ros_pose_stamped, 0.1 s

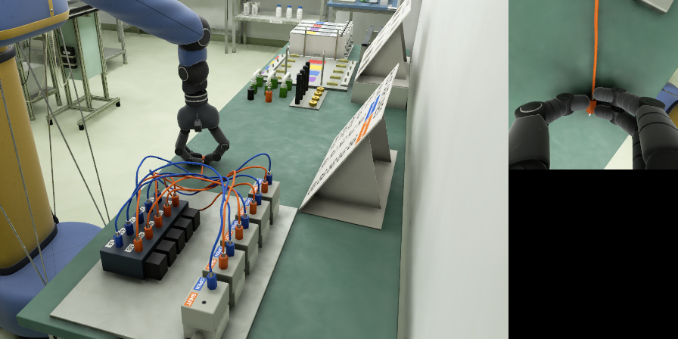R 757 -177 6, 5 2 -100, -95 -29 -5, 5, tips 0 -17 159, 15 9 160, -15 12 160. Camera 1176 -1233 622, -22 84 -49, 97 26 2
pose: {position: {x: 0.7573, y: -0.1767, z: 0.0062}, orientation: {x: -0.804, y: 0.594, z: -0.014, w: 0.024}}
gripper: {position: 0.0050}
thumb: {thumb_x: 0.0000, thumb_y: -0.0168, thumb_z: 0.1587}
index: {index_x: 0.0152, index_y: 0.0092, index_z: 0.1601}
middle: {middle_x: -0.0152, middle_y: 0.0121, middle_z: 0.1600}

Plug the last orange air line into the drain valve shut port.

pose: {position: {x: 0.7573, y: -0.1770, z: 0.0075}, orientation: {x: -0.804, y: 0.594, z: -0.014, w: 0.024}}
gripper: {position: 0.0000}
thumb: {thumb_x: 0.0000, thumb_y: -0.0136, thumb_z: 0.1572}
index: {index_x: 0.0152, index_y: 0.0092, index_z: 0.1593}
middle: {middle_x: -0.0152, middle_y: 0.0083, middle_z: 0.1590}
